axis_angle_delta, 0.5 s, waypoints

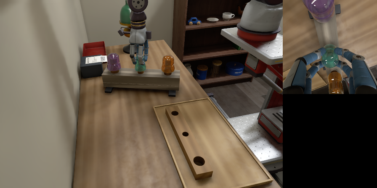R 744 -36 147, 0 0 -100, -49 -87 0, 21, tips 19 -17 145, 18 19 145, -18 18 145, -18 -18 145. Base. Camera 896 782 566, -15 -79 -59, -98 21 -5

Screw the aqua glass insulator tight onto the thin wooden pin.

position: -0.1 0.1 1.0; rotation: 0.10 -0.30 -0.95 0.4; gripper: 2.3; thumb: 0.0 -0.1 0.0; index: 0.0 0.1 0.0; middle: 0.0 0.1 0.0; ring: 0.0 0.0 0.0
base: 0.0 0.0 0.0
